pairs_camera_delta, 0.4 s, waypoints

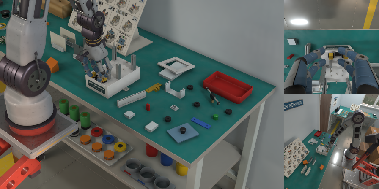R -174 -81 1768, 4 76 65, -77 -40 50, 32, tips 18 -24 147, 18 24 146, -18 24 147, -18 -24 147. Base. Camera 1100, 2 -80 -59

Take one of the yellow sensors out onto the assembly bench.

position x=+2 y=+21 z=+13 rotation rx=+0.4 ry=+0.3 rz=-0.4 grip=-8 thumb thumb_x=+0 thumb_y=+4 thumb_z=-1 index index_x=+0 index_y=-5 index_z=-1 middle middle_x=+0 middle_y=-4 middle_z=-1 ring ring_x=+0 ring_y=+4 ring_z=-1 | base forward=+0 left=+0 turn_left=+0.0
